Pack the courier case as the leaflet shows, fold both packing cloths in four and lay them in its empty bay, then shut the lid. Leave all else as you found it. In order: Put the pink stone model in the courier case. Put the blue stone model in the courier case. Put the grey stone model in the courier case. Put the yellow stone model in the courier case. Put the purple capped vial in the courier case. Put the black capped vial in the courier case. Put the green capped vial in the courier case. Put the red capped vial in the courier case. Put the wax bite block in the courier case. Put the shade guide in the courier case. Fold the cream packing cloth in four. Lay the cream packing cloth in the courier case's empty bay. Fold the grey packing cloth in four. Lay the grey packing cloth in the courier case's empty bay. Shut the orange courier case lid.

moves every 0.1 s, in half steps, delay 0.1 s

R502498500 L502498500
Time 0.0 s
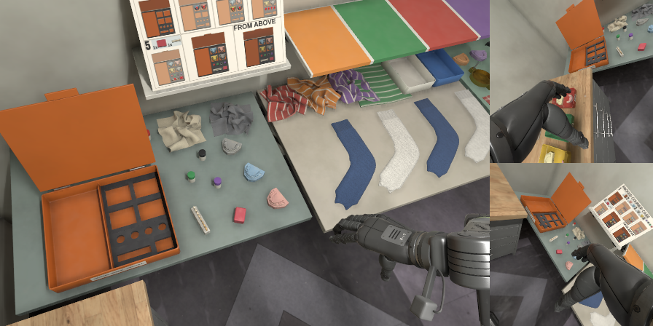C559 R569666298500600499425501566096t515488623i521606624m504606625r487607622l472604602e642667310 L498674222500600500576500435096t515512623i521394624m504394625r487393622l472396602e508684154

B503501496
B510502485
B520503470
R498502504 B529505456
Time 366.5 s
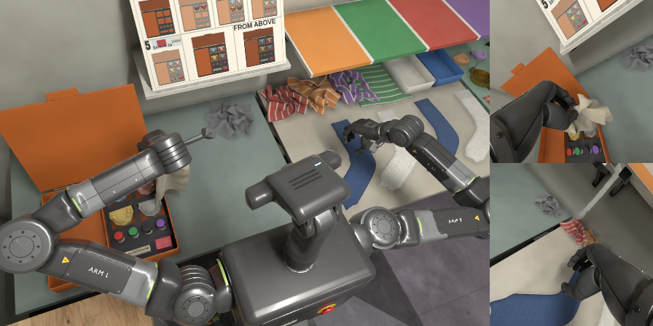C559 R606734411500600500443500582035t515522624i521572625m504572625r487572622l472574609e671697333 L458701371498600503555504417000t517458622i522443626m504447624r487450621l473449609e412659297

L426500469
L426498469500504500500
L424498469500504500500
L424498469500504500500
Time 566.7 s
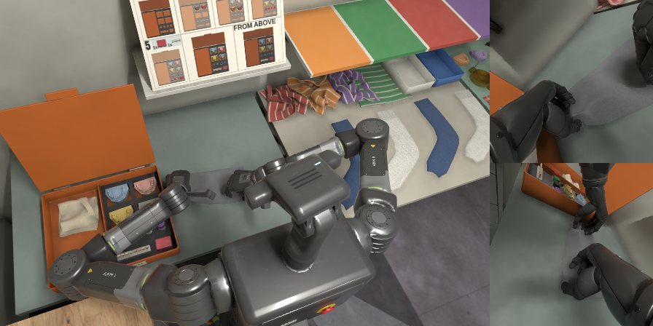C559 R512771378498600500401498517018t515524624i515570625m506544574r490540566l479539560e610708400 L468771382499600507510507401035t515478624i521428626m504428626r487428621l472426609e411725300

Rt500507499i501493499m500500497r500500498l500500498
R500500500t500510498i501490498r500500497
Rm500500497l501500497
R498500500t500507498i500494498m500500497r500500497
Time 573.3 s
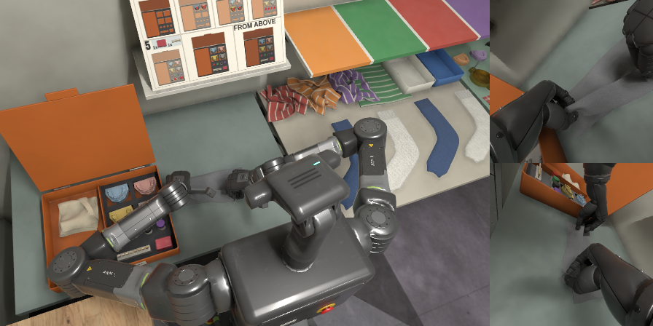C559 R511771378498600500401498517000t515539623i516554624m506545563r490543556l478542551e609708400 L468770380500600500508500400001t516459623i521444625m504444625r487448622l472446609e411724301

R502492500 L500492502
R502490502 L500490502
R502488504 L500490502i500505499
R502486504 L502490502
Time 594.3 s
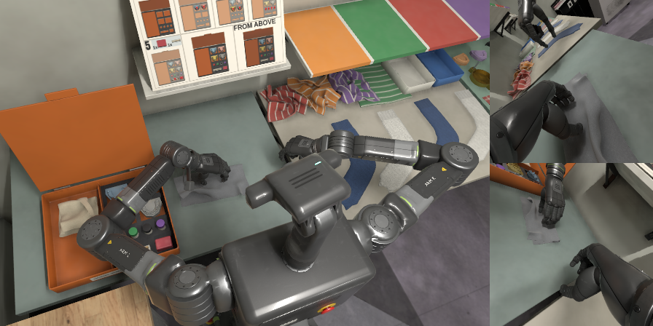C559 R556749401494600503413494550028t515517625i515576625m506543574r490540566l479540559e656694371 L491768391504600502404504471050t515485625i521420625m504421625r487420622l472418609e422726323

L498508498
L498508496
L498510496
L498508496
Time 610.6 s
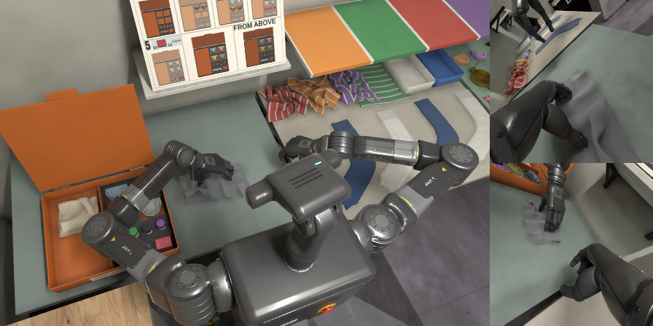C559 R556749401494600503413494550028t515517625i515576625m506543574r490540566l479540559e656694371 L492772393501600501404501471096t515512623i521399625m504401625r487399622l472400605e424727326

Lt500498500m500498500
Lt500493502
Lt500493502m499498500
L498496498t500494502
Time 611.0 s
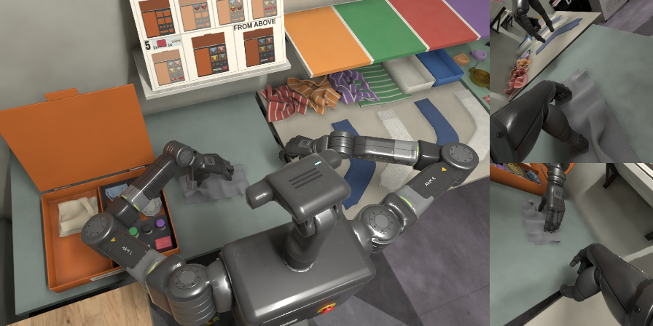C559 R556749401494600503413494550028t515517625i515576625m506543574r490540566l479540559e656694371 L492772393502600501404502471096t515511623i521399625m504400625r487399622l472400605e423727325

L498488498
L498482498t500496501
L500480498t500499500m500501500
L500486498
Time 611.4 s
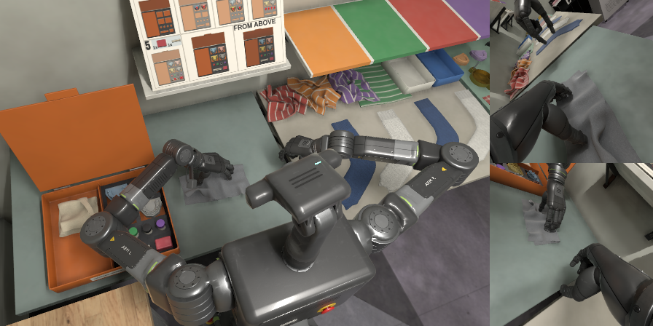C559 R556749401494600503413494550028t515517625i515576625m506543574r490540566l479540559e656694371 L492769392501600501404501471092t515506624i521400625m503398625r487399622l472400605e423726326

Lm501501500
hold
L498498498
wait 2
Lt500495500i500504500m500504500r500504500l500503502
L496500496t500489500i500510500m500510500r500509500l501508503
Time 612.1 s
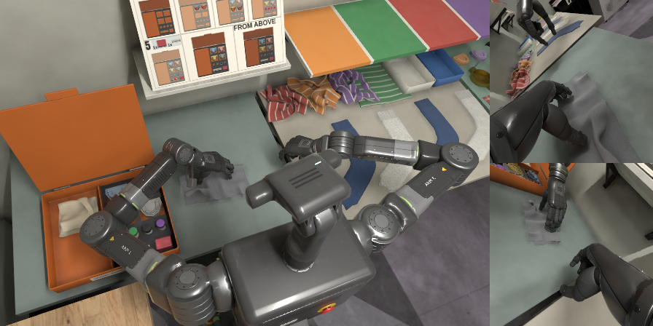C559 R556749401494600503413494550028t515517625i515576625m506543574r490540566l479540559e656694371 L492768392501600501404501471092t515506624i521400625m504399625r487399622l472400605e423725326

Lt500487500i500512500m500513500r500512500l501509504
L496498496t500488500i500511500m500512500r500512500l500507503
L496498498t500488500i500511500m500512500r500512500l500509502
L496498498t500494500i500510500m500506500r500510500l500506501
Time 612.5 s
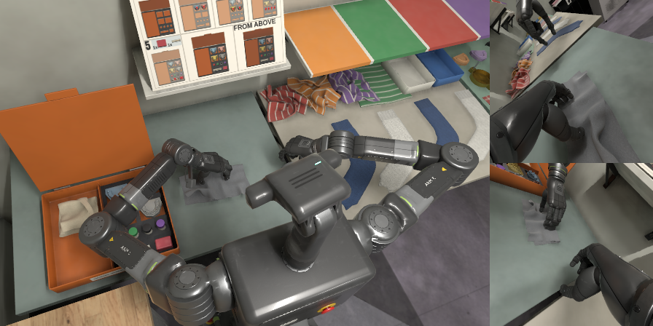C559 R556749401494600503413494550028t515517625i515576625m506543574r490540566l479540559e656694371 L491768392501600501404501471064t515492624i521413626m504413625r488413622l472409609e423725325

L496498498t500495500i500504500m500505500r500505500l500504500
L496498496t500501500m499500500r500505500l500504499
Lt500494500i500502500m500502500r500504500l500507500
L498498498t500499500i500502500m500502500r500501500l500501500
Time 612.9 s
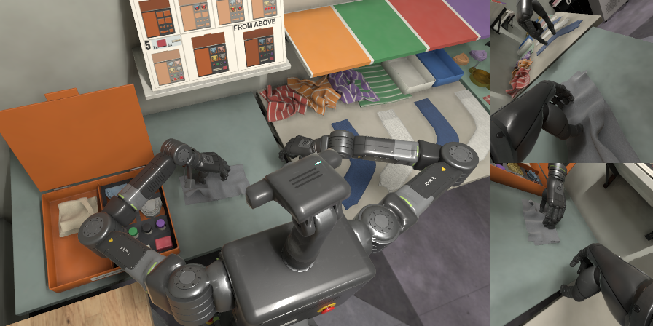C559 R556749401494600503413494550028t515517625i515576625m506543574r490540566l479540559e656694371 L490768392501600501404501471053t515487624i521419626m504419625r488421622l473417609e422725325

Lt500496500i500503500r500503500l500504500
Lt500489498i500507499m500504499r500504500l500505500
Lt500501500i500500499m500501500r500499500l500500499
L500502498t500503500i500498500r500497500l500497500
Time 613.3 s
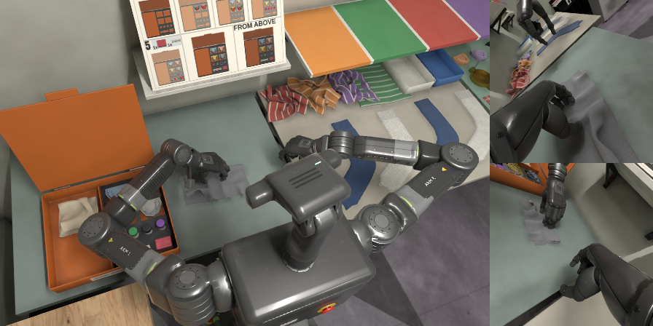C559 R556749401494600503413494550028t515517625i515576625m506543574r490540566l479540559e656694371 L490768392501600501404501471040t515479624i521425625m504422625r488425622l473423609e422725325

L500506498
L500508498
L500506498
L498506498
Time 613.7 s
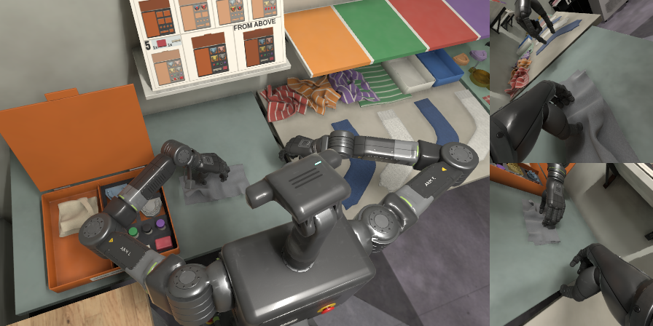C559 R556749401494600503413494550028t515517625i515576625m506543574r490540566l479540559e656694371 L490770392501600501404501471048t515485624i521421625m504422625r488422622l472419609e422726325

L498508498502500498500
L498508498
L498504498
L498504498
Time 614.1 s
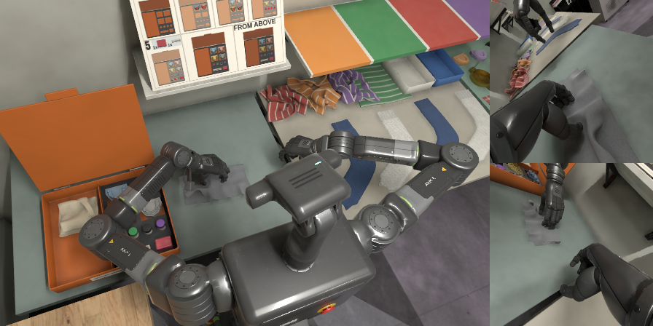C559 R556749401494600503413494550028t515517625i515576625m506543574r490540566l479540559e656694371 L490771392502600501404502471048t515485624i521421625m504422625r488422622l472419609e422727324

hold
Lt499500500
hold
Lt499497500i500503500m500502500r500503500l500503500
Lt500495500i500505500m500505500r500505500l500505500
Li500505500r500505500
Li500504500m500504500l500504500
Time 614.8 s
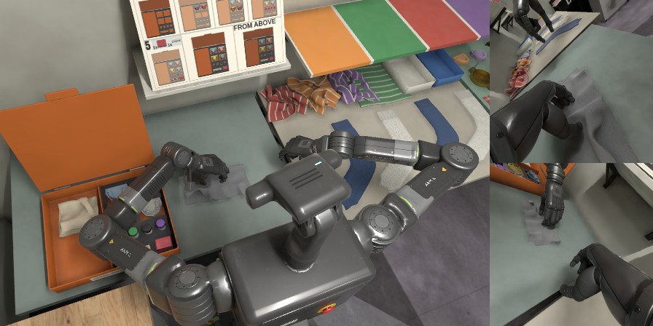C559 R556749400494600503413494550028t515517625i515576625m506543574r490540566l479540559e656694371 L490771392502600501404502471043t515483624i521424625m504425625r488425622l472423609e422727324

Lm500501500r500505500l500505500
Lt501489499i500506499m500502500l500505500
Lt501481496i500509498m500504499r500504500l500504500
Lt501480496i500510498m500505499r500503500l500503500
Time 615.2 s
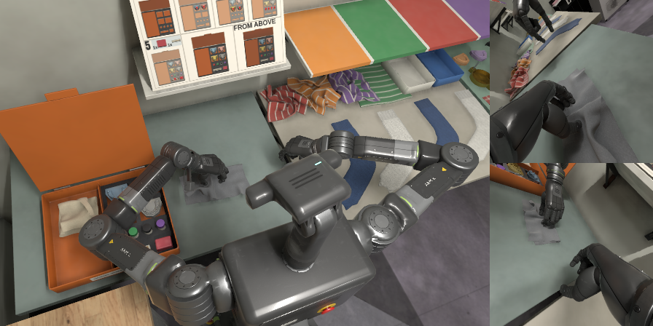C559 R556749400494600503413494550028t515517625i515576625m506543574r490540566l479540559e656694371 L490771392502600502404502471033t515477624i521429625m504427625r488430622l472428609e422727324

Lt501487497i500507499m500505499r500504500l500504500
Lt500496500m500504500r500504500l500504500
Lt500495499i500506499m500505500r500505500l500505500
Lt500493499i500507499m500505500r500504500l500504500
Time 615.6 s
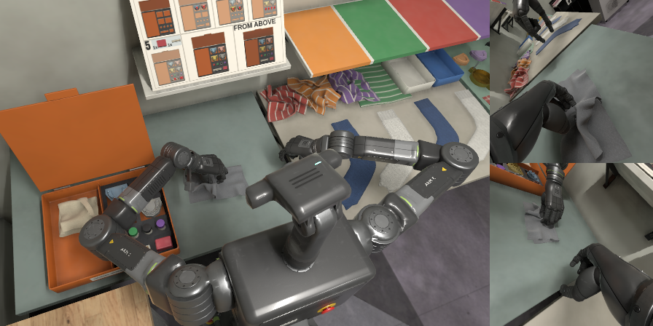C559 R556749401494600503413494550028t515517625i515576625m506543574r490540566l479540559e656694371 L490772392502600501404502471013t516463621i521436624m504433624r488434622l472432609e423727324

Lt501492498i500507499m500505500r500504500l500504500
Li499506499m500505499r500504500l500503500
Lt500496499i500505499m500504499r500504500l500503500
Lt499499500i500503500m500503500l500503500
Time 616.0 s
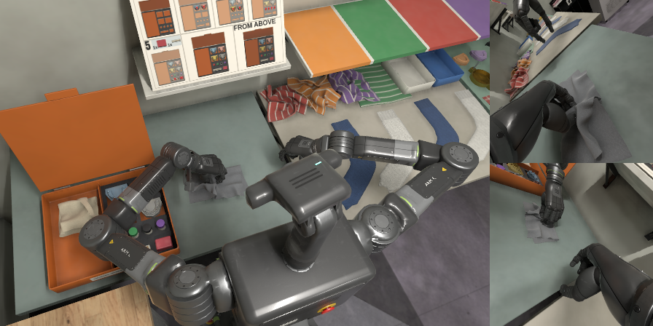C559 R556749401494600503413494550028t515517625i515576625m506543574r490540566l479540559e656694371 L490772392502600502404503471007t517461621i521440624m504437624r488439622l472437609e422727324

Lt499502501i500501500m500501500r500502500
Lt499502501m500501500r500502500l500502500
Lt499502501i500501500l500502500
Lt499502501i500500501
Lt499503501
Lr500501500
Lr500502500l501501500
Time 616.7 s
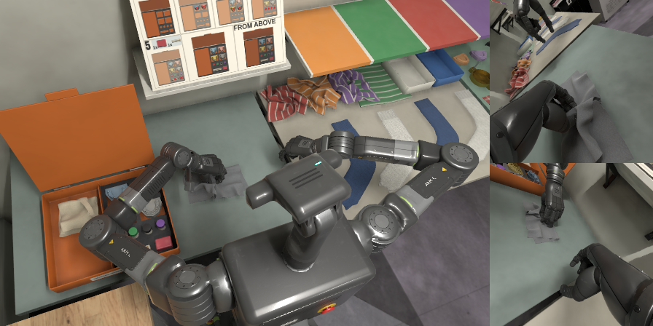C559 R556749401494600503413494550028t515517625i515576625m506543574r490540566l479540559e656694371 L490771392502600502404503471011t515465623i521440625m504438625r488443622l472441609e422727324

hold
Lm500501501
Lt500502501
Lt500500501i500501500m500501500
Lt501493498i500504499m500503499l500501500
Lt501486495i500508497m500505498r500501500
Lt502482493i500510496m500506498
Ll500501500
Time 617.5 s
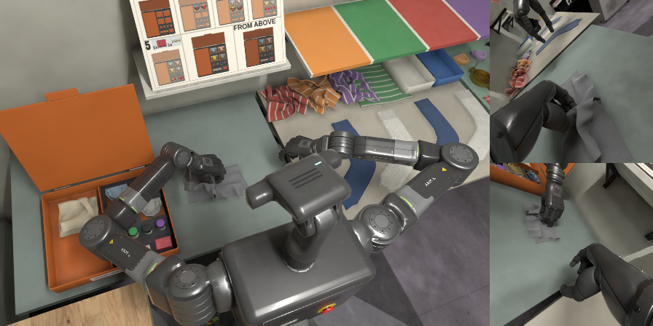C559 R556749401494600503413494550028t515517625i515576625m506543574r490540566l479540559e656694371 L490772392502600502404502471006t516463623i521442624m504441624r488445622l473443609e422727324

Lt501486495i499508498
hold
Lr500501500
Lt501487495i500508497m500504499r500502500l500501500
hold
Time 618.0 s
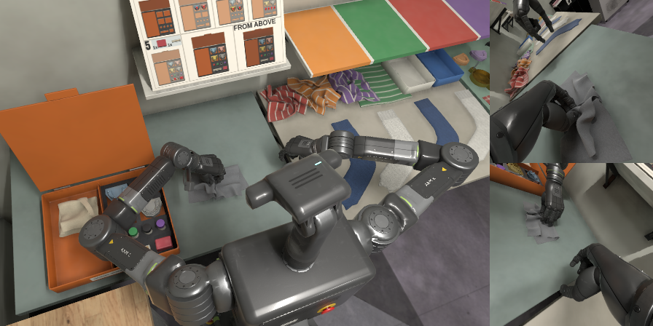C559 R556749400494600503413494550028t515517625i515576625m506543574r490540566l479540559e656694371 L490772392502600501404502471001t516460622i520444624m504443624r488445622l473444609e422727324

hold
L500500498l500501500
hold
Lt501486495
hold
Li499509497
Lm500504499
Lr500501500
Ll500501500
L500500498t501485494m501505498
L500498498
L500496498
L500494498
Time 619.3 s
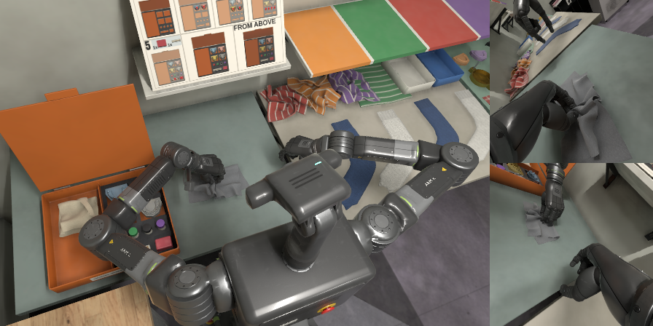C559 R556749401494600503413494550028t515517625i515576625m506543574r490540566l479540559e656694371 L490771392502600501404502471001t516460623i520444625m504444625r488448622l472446609e422727324

L500492500
L500490500
L500488500r500501500
L500484498500500502500
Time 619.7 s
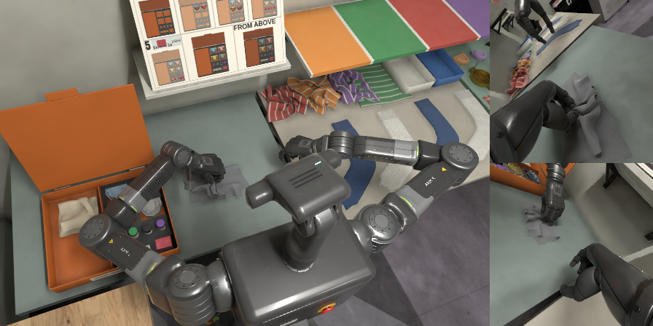C559 R556749401494600503413494550028t515517625i515576625m506543574r490540566l479540559e656694371 L490770392502600501404502471001t516460623i520444625m504444625r488448622l472446609e422726324

L500482498
L500480498
L500480498500500502500
L500480498
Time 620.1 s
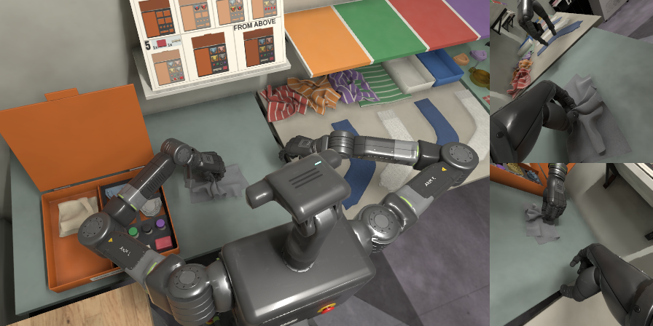C559 R556749401494600503413494550028t515517625i515576625m506543574r490540566l479540559e656694371 L490767392501600501404501471001t516460623i520444625m504444625r488448622l472446609e422725325

L500480498
L498480498498500500500
L498484498
hold
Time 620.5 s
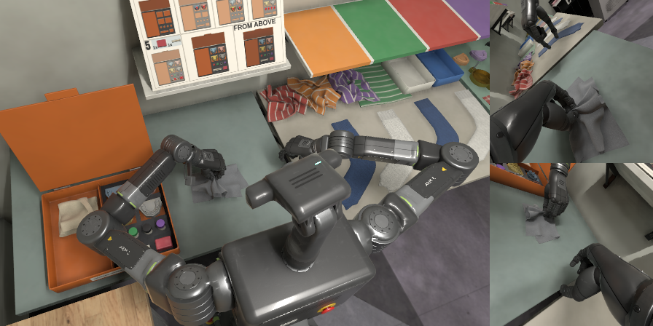C559 R556749401494600503413494550028t515517625i515576625m506543574r490540566l479540559e656694371 L490763392500600501404500471001t516460623i520444625m504444625r488448622l472446609e422723326

hold
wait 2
L498506498
L498514498
L498518498
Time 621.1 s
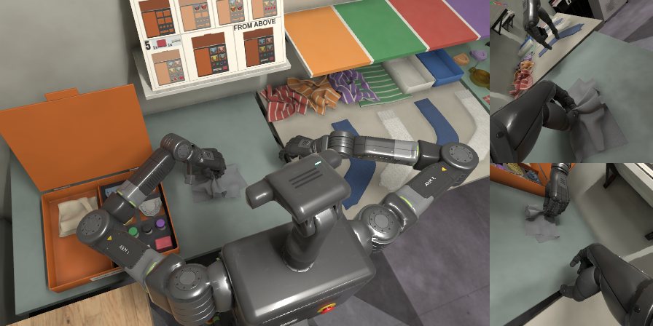C559 R556749401494600503413494550028t515517625i515576625m506543574r490540566l479540559e656694371 L490763392500600500404500471001t516460623i520444625m504444625r488448622l472446609e422723326

L500518498502500498500
L500518498
L498516498
L498516498500500498500e498502498
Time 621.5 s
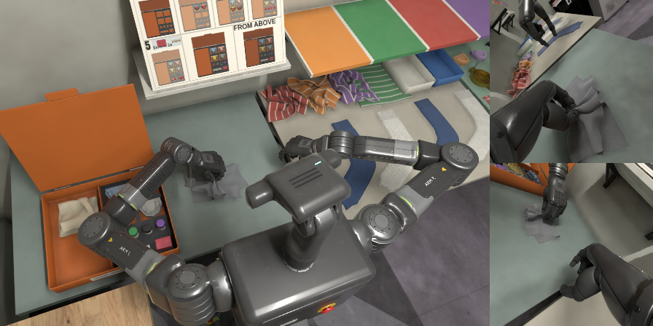C559 R556749401494600503413494550028t515517625i515576625m506543574r490540566l479540559e656694371 L490767392501600501404501471001t516460623i520444625m504444625r488448622l472446609e422725325

Re502492500 L500516498
L498512500
L498506500
L498506498
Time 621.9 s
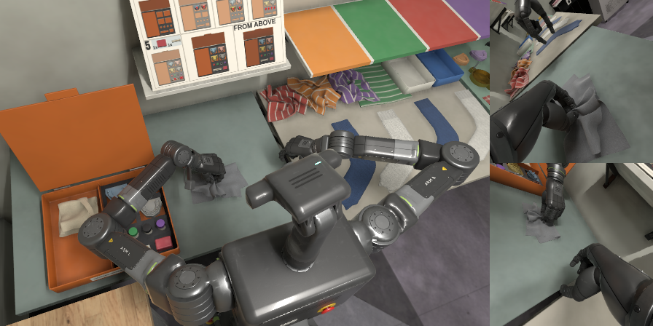C559 R556749401494600503413493550028t515517625i515576625m506543574r490540566l479540559e656693371 L490770392502600501404502471001t516460623i520444625m504444625r488448622l472446609e422726324

L500504498
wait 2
L498502498
hold
Li500510497
Lt500491497i500506498m500502499r500497500l500498500
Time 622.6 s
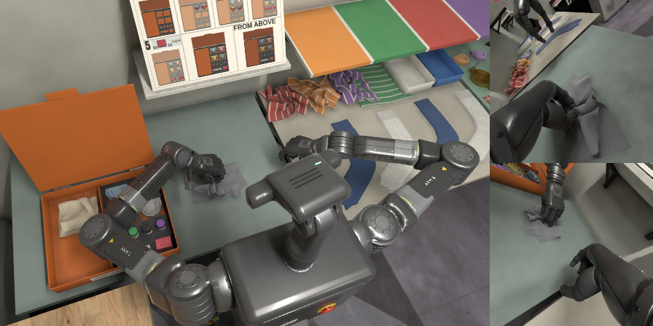C559 R556749401494600503413494550028t515517625i515576625m506543574r490540566l479540559e656693371 L490771392502600501404502471001t516460623i520444625m504444625r488449622l472446609e422726324

Lt499501500i500499500m500497500r500492500l500493500
Lt499508501i500494500m500494500r500492499l500490500
Lt498510502m500494501r500491500
Lt498510502i501494501m499495501l500495500
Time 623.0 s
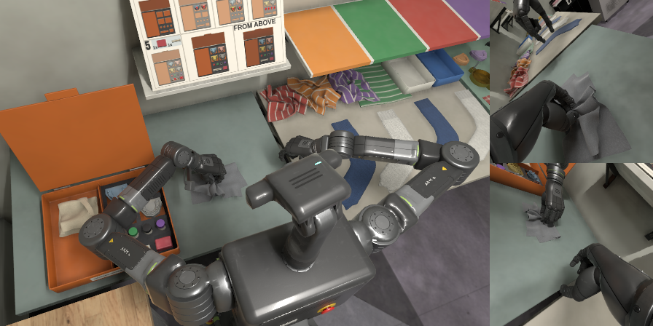C559 R556749401494600503413494550028t515517625i515576625m506543574r490540566l479540559e656693371 L490771392502600501404502471007t516463623i520441625m504440625r488441621l472439609e422726324

Lt499507502m500498501r500497500
Lt499506501i501497501l500499500
hold
Li500498500m500501500
Lt500502500
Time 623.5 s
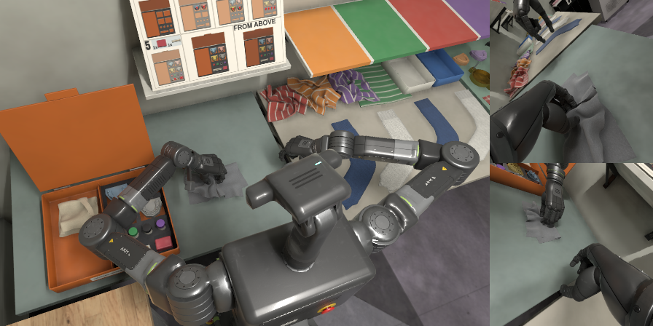C559 R556749401494600503413494550028t515517625i515576625m506543574r490540566l479540559e656693371 L490771392502600501404502471019t514471625i521437626m504437626r488437621l472435609e422726324

Li500499500
hold
L498502500t501501500i500501500
L498504500t501500500
hold
Lt500499500i500501500m500501500r500501500l500501500
Lt501493498i499504499m500503499r500506500l500506500
Lt501487497i499507498m500504499
Lt501486496i499507498m500504498
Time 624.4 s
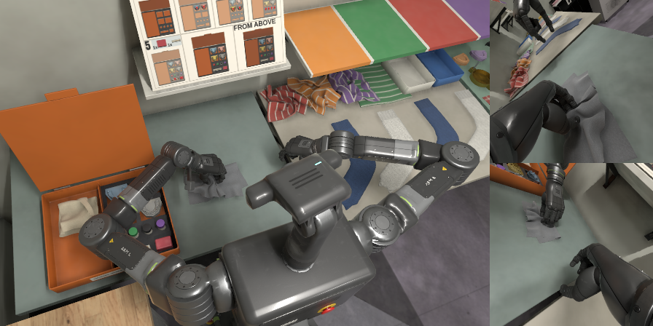C559 R556749400494600503413494550028t515517625i515576625m506543574r490540566l479540559e656693371 L490771392502600501404502471016t515470624i521438625m504439625r488439621l472437609e422726324

L500502498t501492498i500504499m500502499
Lt500500499i500499500m500498500r500497500l500497500
Lt499510502i500492501m500491501r500490501l500491500
Lt499517502i500487501m500487501r500487500l500488500
